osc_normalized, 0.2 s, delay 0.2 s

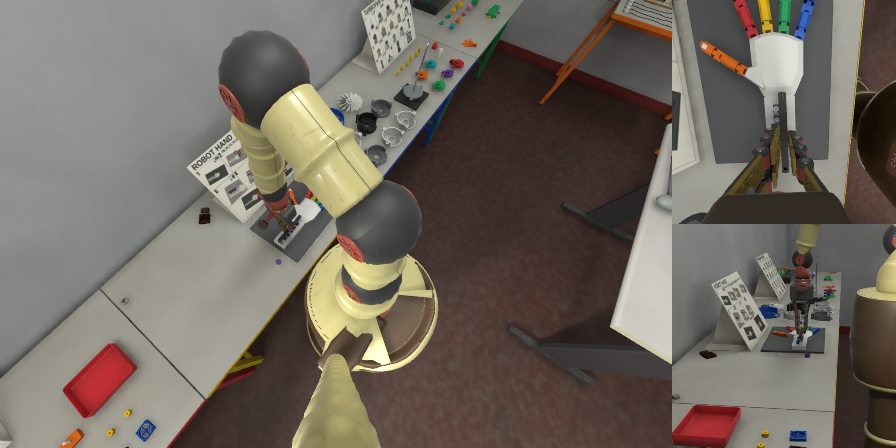R 397 -37 80, 0 0 -100, -100 -8 0, 11. Camera 14 145 973, 26 -31 -91, -77 -64 0

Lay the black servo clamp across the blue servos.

[0.001, -0.001, -0.007, 0.000, 0.000, 0.000, 1.00]
